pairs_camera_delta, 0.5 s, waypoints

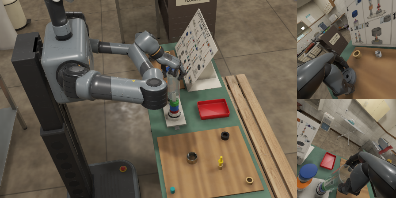R 112 -108 1548, 8 71 70, 97 10 -22, 50, tips 17 13 124, 27 80 125, 6 78 125, -14 43 57. L 32 -268 2093, 8 69 72, -39 69 -61, 49, tips 17 -14 124, 26 -79 125, 6 -80 124, -14 -43 56. Base. Camera 1310, -8 -71 -70

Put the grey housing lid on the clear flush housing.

R: position x=+4 y=+56 z=+55 rotation rx=+1.0 ry=-0.2 rz=+0.0 grip=-15 thumb thumb_x=+3 thumb_y=+27 thumb_z=-5 index index_x=-1 index_y=-15 index_z=-2 middle middle_x=+0 middle_y=-14 middle_z=-3 ring ring_x=+0 ring_y=+0 ring_z=+0 | L: position x=+0 y=+0 z=+0 grip=-14 thumb thumb_x=+3 thumb_y=-30 thumb_z=-7 index index_x=-1 index_y=+15 index_z=-2 middle middle_x=+0 middle_y=+15 middle_z=-4 ring ring_x=+0 ring_y=+0 ring_z=+0 | base forward=+0 left=+0 turn_left=+0.0
